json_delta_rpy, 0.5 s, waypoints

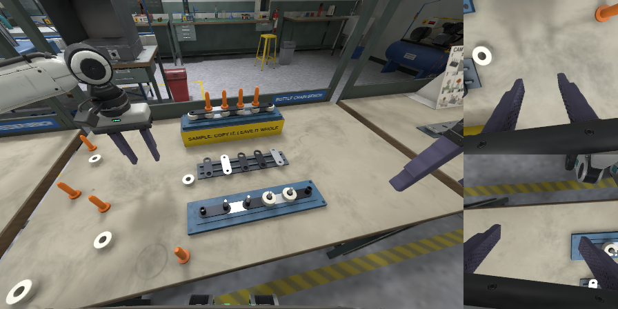R 315 -389 198, 0 0 -100, 0 100 0, 128. L 473 268 96, 0 -1 -100, -20 98 0, 55. Base. Camera 150 0 448, 69 0 -72, 0 -100 0

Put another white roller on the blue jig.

{"right": {"position": {"x": 0.3, "y": -0.2, "z": 0.6}}, "left": {"position": {"x": 44.7, "y": 179.1, "z": -5.8}, "rotation": {"roll": 0.4, "pitch": -0.1, "yaw": 0.1}, "grip": 0.47}}
